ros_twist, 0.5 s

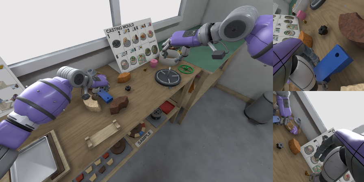R 516 -329 252, 42 -9 -91, 71 65 26, 35, tips 15 22 124, 24 72 126, 6 72 125, -10 41 66. L 633 -8 44, 27 12 -96, -39 92 0, 35, tips 16 -23 124, 21 -73 125, 4 -74 125, -12 -73 122. Base. Head -22 45. Camera 163 -30 493, 65 -26 -71, -37 -93 0

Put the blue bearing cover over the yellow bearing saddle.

right_twist: {linear: {x: 0.000, y: 0.000, z: 0.000}, angular: {x: 0.00, y: 0.00, z: 0.00}}
right_gripper: {position: 0.034}
right_thumb: {thumb_x: 0.000, thumb_y: 0.000, thumb_z: 0.000}
right_index: {index_x: 0.000, index_y: 0.000, index_z: 0.000}
right_middle: {middle_x: 0.000, middle_y: 0.000, middle_z: 0.000}
right_ring: {ring_x: 0.000, ring_y: 0.000, ring_z: 0.000}
left_twist: {linear: {x: 0.021, y: -0.004, z: 0.187}, angular: {x: -0.01, y: 0.00, z: -0.39}}
left_gripper: {position: 0.020}
left_thumb: {thumb_x: 0.000, thumb_y: -0.004, thumb_z: -0.003}
left_index: {index_x: 0.000, index_y: 0.000, index_z: 0.000}
left_middle: {middle_x: 0.000, middle_y: 0.000, middle_z: 0.000}
left_ring: {ring_x: 0.000, ring_y: 0.000, ring_z: 0.000}
cmd_vel: {linear: {x: 0.000, y: 0.000}, angular: {z: 0.000}}
head: {pan: 0.00, tilt: 0.00}
